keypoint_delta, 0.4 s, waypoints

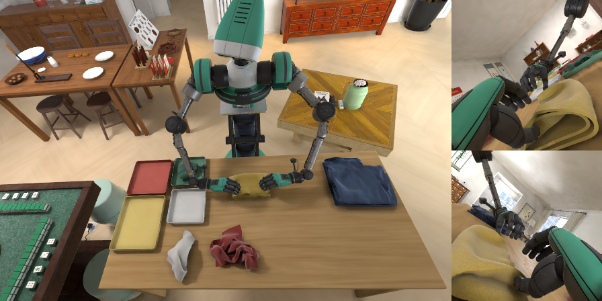R -48 1048 552, 73 67 -14, 66 -74 -12, 40, tips 15 19 125, 21 74 125, 4 74 125, -13 75 122, -28 77 109. L 110 1053 569, -73 67 -13, 66 74 11, 40, tips 15 -19 124, 21 -74 126, 4 -74 125, -13 -75 122, -27 -77 109. Base. Camera 1108, -7 79 61, 100 9 0

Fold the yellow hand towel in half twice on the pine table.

R513497491474515504478532503t500500500i500500500m500500500r500500500l500500500 L502500489503504500497497499t500500499i500500500m500500500r500500500l500500500 B500500500
